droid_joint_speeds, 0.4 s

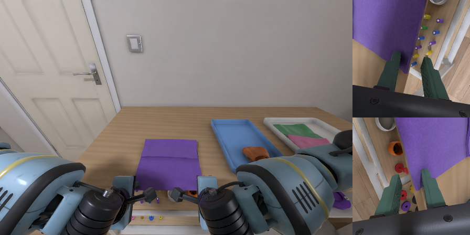R joints 126 27 -107 135 43 -91 22, 452 -82 764, 60 2 -80, 80 0 60, 30. L joints 138 36 -121 140 41 -79 24, 453 142 764, 60 -3 -80, -80 0 -60, 31. Torso joints 270. Base. Head 0 32. Camera 244 0 1192, 85 0 -53, 0 -100 0

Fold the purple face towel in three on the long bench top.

[0.01, 0.01, 0.01, -0.01, 0.01, 0.01, -0.02, 0.84, 0.02, 0.02, 0.01, -0.01, 0.01, 0.01, -0.02, 0.84, 0.000, 0.000, 0.000, 0.000, 0.00, 0.00]
